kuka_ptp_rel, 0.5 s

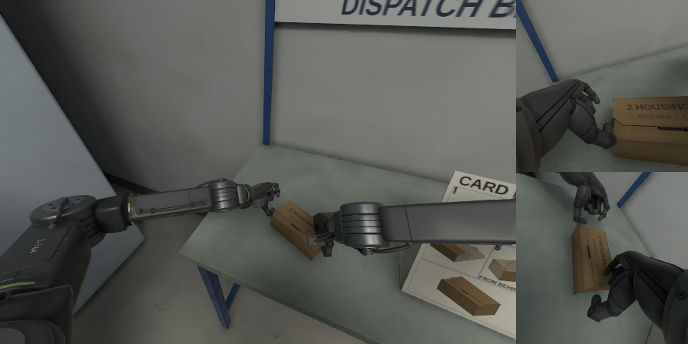R joints 106 32 -119 124 -126 59 -93, 448 -47 69, -8 -3 -100, 94 33 -9, 26, tips 14 13 90, 14 65 92, 5 37 63, -8 34 55, -18 33 50. L joints 58 51 -77 111 32 -35 82, 549 85 56, 13 -56 -82, -98 7 -20, 25, tips 13 -13 91, 13 -66 91, 5 -37 62, -8 -34 55, -17 -33 50. Torso joints 705. Base. Camera 135 25 534, 73 21 -64, 28 -96 0

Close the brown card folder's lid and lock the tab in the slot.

R: PTP_REL {A1 7.47, A2 10.91, A3 -1.72, A4 11.03, A5 3.07, A6 1.28, A7 -2.91}
R: GRIP(25.7)
L: PTP_REL {A1 11.36, A2 6.20, A3 -5.95, A4 -1.89, A5 21.29, A6 4.77, A7 -19.54}
L: GRIP(25.5)
L: SET_thumb({thumb_x 0.1, thumb_y -0.1, thumb_z -1.2})
SET_torso({t1 1.0})
